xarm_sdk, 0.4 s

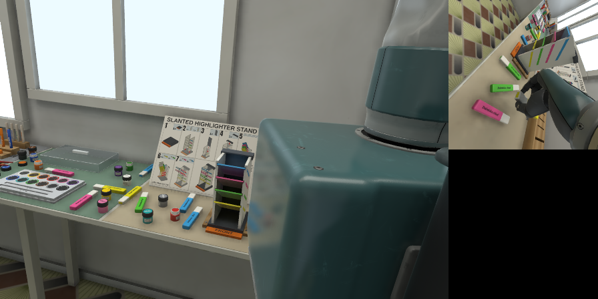R 565 -135 103, 39 -10 -91, 28 96 2, 11, tips 15 28 124, 15 63 126, 7 45 63, -10 43 56, -22 42 51. Base. Camera -188 163 542, 95 -4 -32, -2 -100 8
arm.set_servo_cartesian([565.2, -134.9, 102.7, 179.0, 23.8, 163.2])
arm.set_gripper_position(97)
arm.move_thumb(15.1, 28.4, 124.0)
arm.move_index(15.1, 63.5, 125.6)
arm.move_middle(6.7, 45.1, 62.7)
arm.move_ring(-9.8, 43.0, 55.7)
arm.move_little(-21.6, 41.5, 50.8)
base.move(0.0, 0.0, 0.0)

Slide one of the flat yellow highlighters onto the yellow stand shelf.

arm.set_servo_cartesian([501.5, -34.3, 108.9, 178.7, 24.5, 163.0])
arm.set_gripper_position(0)
arm.move_thumb(16.2, 38.9, 121.2)
arm.move_index(17.2, 53.0, 122.6)
arm.move_middle(6.6, 45.2, 62.7)
arm.move_ring(-10.2, 42.6, 55.8)
arm.move_little(-21.0, 40.6, 51.5)
base.move(0.0, 0.1, 0.0)
